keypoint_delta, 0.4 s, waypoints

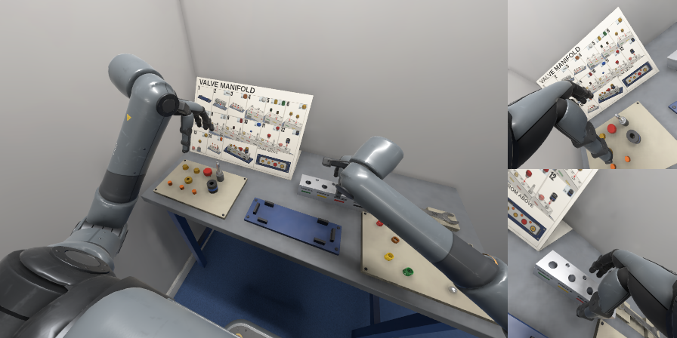R 272 453 388, 0 100 -2, 34 2 94, 69, tips 17 5 124, 27 90 125, 6 91 125, -17 92 121. L -167 325 460, 0 100 0, -37 0 -93, 96, tips 17 13 122, 29 -106 123, 6 -107 125, -18 -107 121. Base. Head 22 45. Camera 549, 0 71 71, 100 0 0

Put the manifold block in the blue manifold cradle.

R503505505498502498501500506t500497499i500502500m500501500r500500500 L500500500 B500500500
